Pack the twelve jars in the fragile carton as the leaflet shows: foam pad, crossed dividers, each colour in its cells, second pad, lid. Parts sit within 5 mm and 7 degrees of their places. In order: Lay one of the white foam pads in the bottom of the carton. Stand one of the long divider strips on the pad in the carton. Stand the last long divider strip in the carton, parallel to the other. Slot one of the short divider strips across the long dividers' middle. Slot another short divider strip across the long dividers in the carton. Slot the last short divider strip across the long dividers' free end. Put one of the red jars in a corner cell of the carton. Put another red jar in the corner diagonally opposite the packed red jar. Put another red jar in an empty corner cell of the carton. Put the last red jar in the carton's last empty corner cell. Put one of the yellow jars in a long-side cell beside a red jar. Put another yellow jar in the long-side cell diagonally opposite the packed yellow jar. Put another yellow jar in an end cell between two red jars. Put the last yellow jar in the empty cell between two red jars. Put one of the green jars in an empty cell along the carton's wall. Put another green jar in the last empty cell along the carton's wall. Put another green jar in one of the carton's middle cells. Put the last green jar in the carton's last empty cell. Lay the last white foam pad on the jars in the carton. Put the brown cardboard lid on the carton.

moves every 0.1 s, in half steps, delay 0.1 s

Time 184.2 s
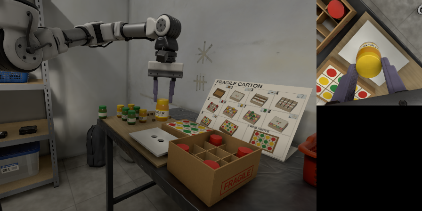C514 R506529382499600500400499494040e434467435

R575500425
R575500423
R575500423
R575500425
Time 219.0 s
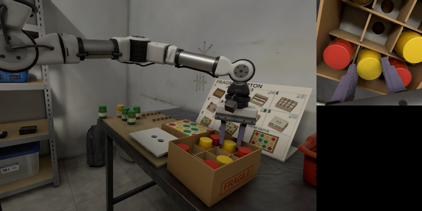C514 R560559369500600500408500538039e480485407

R500500500500500500504
hold
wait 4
R498496498
R498492496
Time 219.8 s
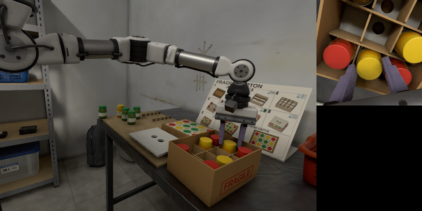C514 R560559369500600500408500538043e480485407

R498488496
R498484496
R500478498
R500474498
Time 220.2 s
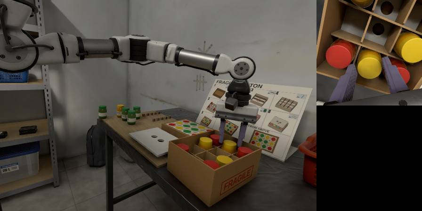C514 R560556368500600500408500538043e479484407

R500468500
R498464500
R493456508
R483456517
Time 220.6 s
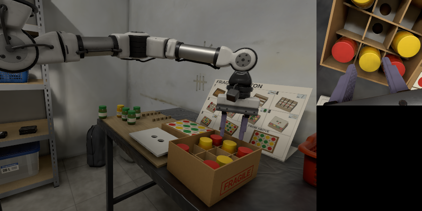C514 R560550368500600500408500538043e479481406

R463468540
R442484560500500500511e444474556
R429498573
R425500575
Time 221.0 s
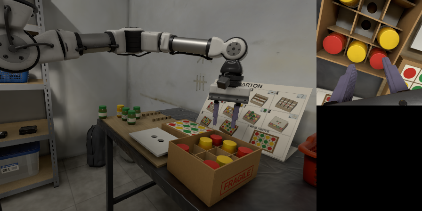C514 R553544375500600500408500538043e472476413

R425502577
R424502579
R422500581
R422500581
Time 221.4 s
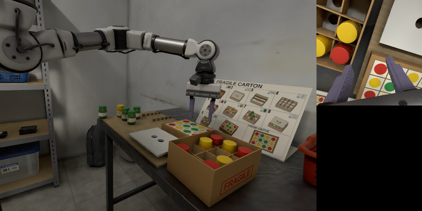C514 R538544390501600500408501538054e455473426

R420500583
R420502581
R420500581
R422500579
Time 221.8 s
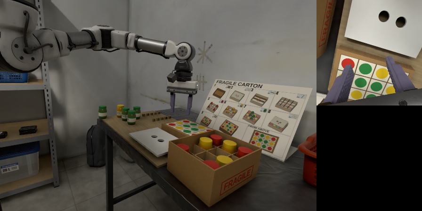C514 R522544406501600500408501538054e437471435

R422500579
R420502579
R420502581
R422502583
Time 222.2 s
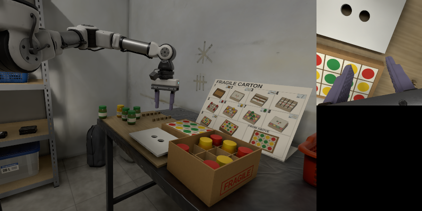C514 R506544422501600500408501538054e418471439

R424502581e420498501
R424504581
R422502581
R418502581
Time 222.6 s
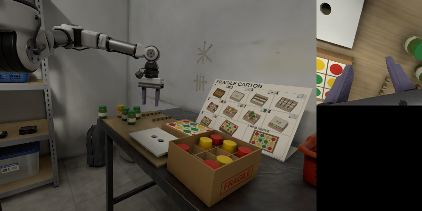C514 R490544438501600500408500538054e401471440

R418500579
R423502577
R425502575
R425502575
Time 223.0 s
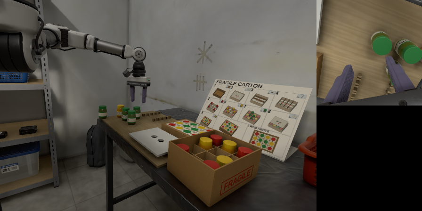C514 R474545454501600500408500538054e386473438

R423502575
R423502577
R427504573
R437506568
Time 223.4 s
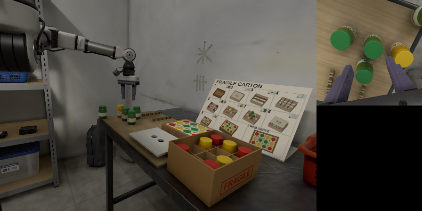C514 R459545469501600500408500538054e375475435

R454512551
R472518532
R483526517
R489532509
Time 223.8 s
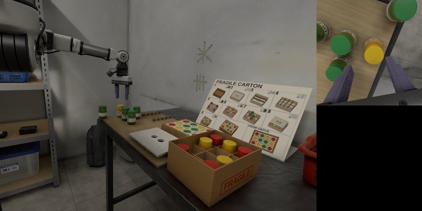C514 R449547480500600500408500538054e371477434

R496530504
R500524502
hold
hold
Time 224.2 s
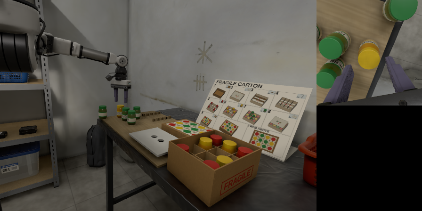C514 R447553481500600500408500538054e371480434

hold
R500504498
R498508498
R498514498
R498516498
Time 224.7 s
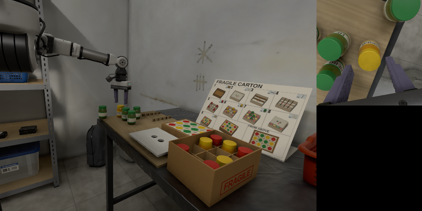C514 R447554481500600500408500538054e371481434

R500520498
R500518500
R500514500
R500510500
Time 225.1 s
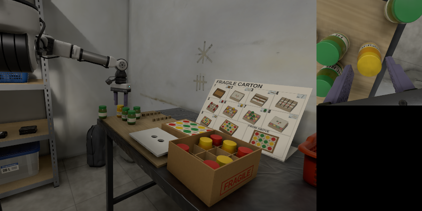C514 R447558481500600500408500538054e371482434

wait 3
R500500500500500500460
R500500500500500500460
R500500500500500500460
hold
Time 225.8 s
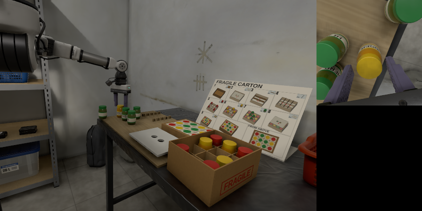C514 R447559481500600500408500538054e371483434

hold
R500500500500500500460
R500500500500500500490
R500500500500500500490
R500500500500500500490
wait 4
R500494500
R500486500
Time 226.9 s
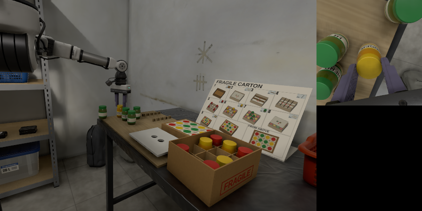C514 R447559481500600500408500538039e371483434

R500478500
R500472500
R500460500
R500448502
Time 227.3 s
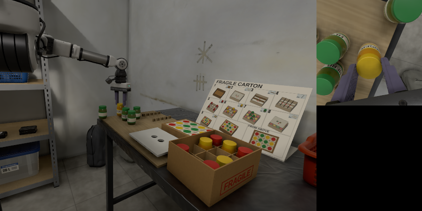C514 R447556480500600500408500538039e370481434

R500434502
R502424504
R502420500
R504422496
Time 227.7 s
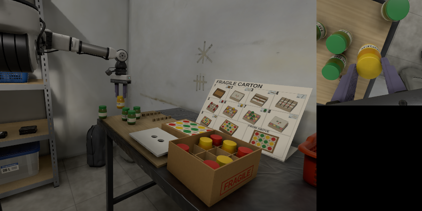C514 R447543481500600500408500538039e370475433

R511434483
R518450467
R532474442e507470492
R544490421
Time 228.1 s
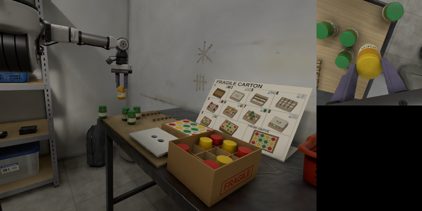C514 R449530478500600501408500538039e371469431

R552500407
R555502406e515504509
R554500408e521518515
R554498409498502500500
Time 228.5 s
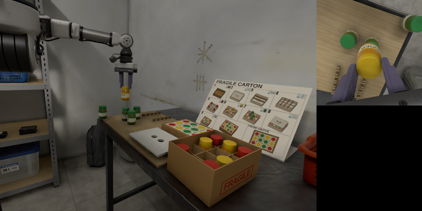C514 R459529461500600501408500538039e373465431

R556498408
R557500406
R554502408
R552500409e551506518
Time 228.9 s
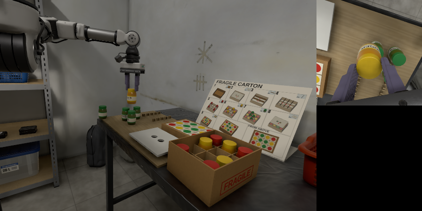C514 R470529442500600500408500539039e380466434

R552498409e557522522
R554498408
R554500408
R556498408
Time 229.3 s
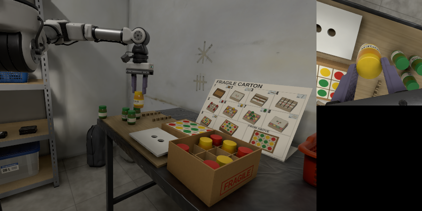C514 R481529424500600500408500539039e392467437

R556500408
R556500408
R557500406e596518503
R557498406
